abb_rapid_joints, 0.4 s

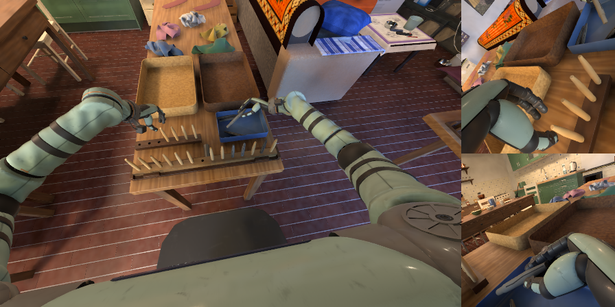R joints 42 40 -33 66 134 -59 7, 568 -143 95, -28 84 -47, 95 32 0, 1, tips 12 31 104, 21 48 107, 5 41 102. L joints 46 54 -39 108 73 -76 46, 528 183 133, 0 0 -100, -88 48 0, 26, tips 13 -20 105, 21 -58 105, 6 -59 105. Torso joints 230. Base. Camera 135 -12 594, 45 -10 -89, -16 -99 2
T_ROB_R: MoveAbsJ [42.2,39.9,-32.5,65.8,134.3,-58.8,6.6], vmax, fine, tool0;
T_ROB_R: g_MoveTo 0.7;
T_ROB_R: Set_thumb [12.0,31.2,104.0];
T_ROB_R: Set_index [20.6,48.2,106.5];
T_ROB_R: Set_middle [5.4,40.9,102.4];
T_ROB_L: MoveAbsJ [45.7,54.1,-38.5,108.1,72.6,-76.0,45.7], vmax, fine, tool0;
T_ROB_L: g_MoveTo 26.2;
T_ROB_L: Set_thumb [13.1,-19.6,104.5];
T_ROB_L: Set_index [20.6,-58.0,105.2];
T_ROB_L: Set_middle [5.8,-58.8,105.4];
Set_torso [230.1];
Set_base [0.0,0.0,0.0];

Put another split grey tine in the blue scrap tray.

T_ROB_R: MoveAbsJ [42.7,35.6,-31.2,57.3,135.8,-62.0,0.9], vmax, fine, tool0;
T_ROB_R: g_MoveTo 0.0;
T_ROB_R: Set_thumb [17.6,43.6,99.5];
T_ROB_R: Set_index [17.3,34.8,101.2];
T_ROB_R: Set_middle [5.3,40.8,102.6];
T_ROB_L: MoveAbsJ [42.0,51.3,-39.9,104.9,66.7,-70.9,42.2], vmax, fine, tool0;
T_ROB_L: g_MoveTo 26.7;
T_ROB_L: Set_thumb [13.3,-18.9,104.5];
T_ROB_L: Set_index [20.5,-57.4,105.2];
T_ROB_L: Set_middle [6.1,-59.0,105.3];
